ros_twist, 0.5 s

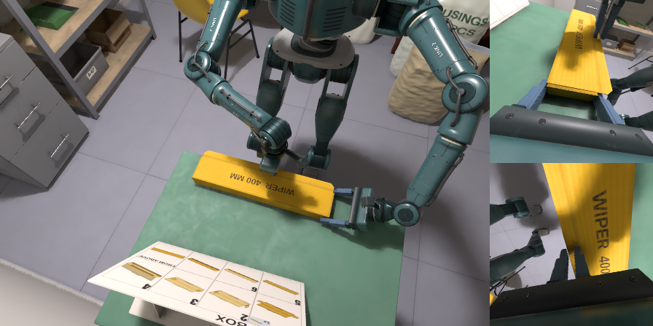R 469 8 49, -8 -2 -100, 100 2 -8, 13. L 523 197 16, 1 -87 -50, -100 -1 -1, 84. Base. Camera 906 110 871, -45 -20 -87, -34 94 -4

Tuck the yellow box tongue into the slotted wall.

right_twist: {linear: {x: -0.004, y: 0.001, z: -0.009}, angular: {x: 0.01, y: -0.42, z: 0.00}}
right_gripper: {position: 0.008}
left_twist: {linear: {x: 0.000, y: 0.000, z: 0.000}, angular: {x: 0.00, y: 0.00, z: 0.00}}
left_gripper: {position: 0.083}
cmd_vel: {linear: {x: 0.000, y: 0.000}, angular: {z: 0.000}}
